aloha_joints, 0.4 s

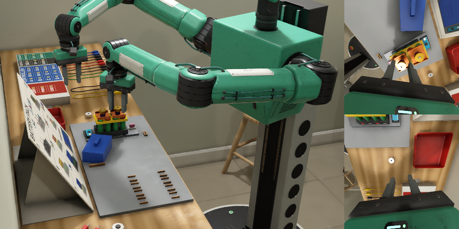R joints -45 115 42 101 107 -81 -55, 547 -455 992, -1 1 -100, 99 -14 -1, 36. L joints 95 -13 -91 75 -85 89 -58, 489 -233 960, 0 -1 -100, 55 -83 1, 36. Torso joints 577. Camera 1294 1138 1767, -53 -71 -46, -81 59 3
[1.666, -0.228, -1.585, 1.314, -1.478, 1.552, -1.013, 0.32, -0.792, 2.011, 0.739, 1.763, 1.864, -1.417, -0.955, 0.33, 0.577]

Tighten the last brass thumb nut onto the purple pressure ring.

[1.678, -0.232, -1.598, 1.307, -1.463, 1.545, -0.509, 0.32, -0.792, 2.011, 0.739, 1.763, 1.863, -1.417, -0.955, 0.33, 0.577]
